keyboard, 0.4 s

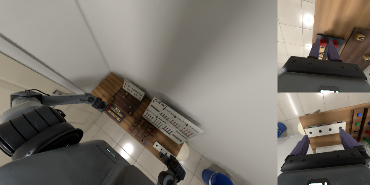R 207 832 -212, 0 100 0, -80 0 60, 94. L -326 917 182, 0 100 0, 60 0 80, 27. Base. Head 37 69. Camera 971, 0 93 36, 100 0 0

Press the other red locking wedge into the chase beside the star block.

L> a19 r55 w13 q22 z32
